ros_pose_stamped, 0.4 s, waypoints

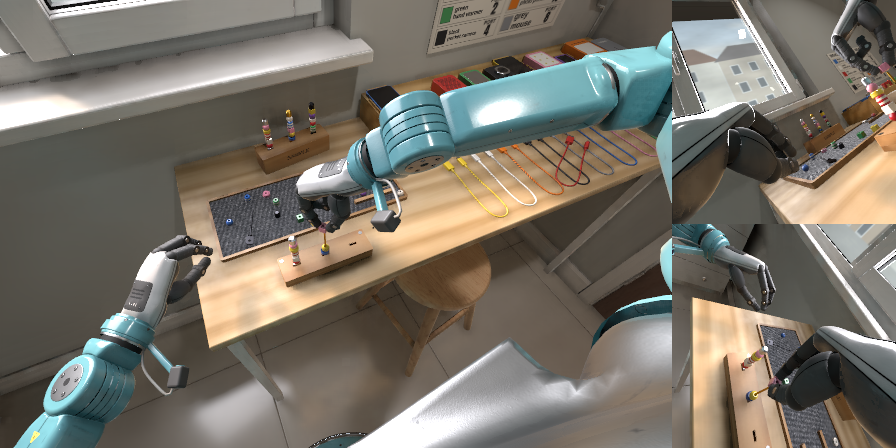R 445 -170 112, 1 1 -100, 79 61 1, 1, tips 15 36 124, 16 58 125, 7 45 63. L 519 22 55, 50 -64 -59, -54 30 -79, 2, tips 15 -38 124, 21 -55 125, 4 -56 125. Base. Camera 166 -36 523, 52 -29 -80, -49 -87 0
right_pose: {position: {x: 0.4450, y: -0.1701, z: 0.1118}, orientation: {x: 0.441, y: 0.898, z: 0.005, w: 0.002}}
right_gripper: {position: 0.0007}
right_thumb: {thumb_x: 0.0154, thumb_y: 0.0356, thumb_z: 0.1239}
right_index: {index_x: 0.0158, index_y: 0.0581, index_z: 0.1254}
right_middle: {middle_x: 0.0068, middle_y: 0.0445, middle_z: 0.0627}
left_pose: {position: {x: 0.5193, y: 0.0215, z: 0.0550}, orientation: {x: -0.389, y: 0.801, z: -0.445, w: 0.093}}
left_gripper: {position: 0.0024}
left_thumb: {thumb_x: 0.0148, thumb_y: -0.0381, thumb_z: 0.1242}
left_index: {index_x: 0.0210, index_y: -0.0553, index_z: 0.1253}
left_middle: {middle_x: 0.0042, middle_y: -0.0556, middle_z: 0.1254}
base: {forward: 0.0000, left: 0.0000, turn_left: 0.000}

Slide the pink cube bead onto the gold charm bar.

right_pose: {position: {x: 0.4455, y: -0.1718, z: 0.1071}, orientation: {x: 0.441, y: 0.898, z: 0.005, w: 0.002}}
right_gripper: {position: 0.0000}
right_thumb: {thumb_x: 0.0163, thumb_y: 0.0428, thumb_z: 0.1219}
right_index: {index_x: 0.0168, index_y: 0.0509, index_z: 0.1233}
right_middle: {middle_x: 0.0068, middle_y: 0.0445, middle_z: 0.0625}
left_gripper: {position: 0.0023}
left_thumb: {thumb_x: 0.0146, thumb_y: -0.0385, thumb_z: 0.1243}
left_index: {index_x: 0.0210, index_y: -0.0555, index_z: 0.1254}
left_middle: {middle_x: 0.0043, middle_y: -0.0559, middle_z: 0.1249}
base: {forward: 0.0001, left: -0.0002, turn_left: 0.000}
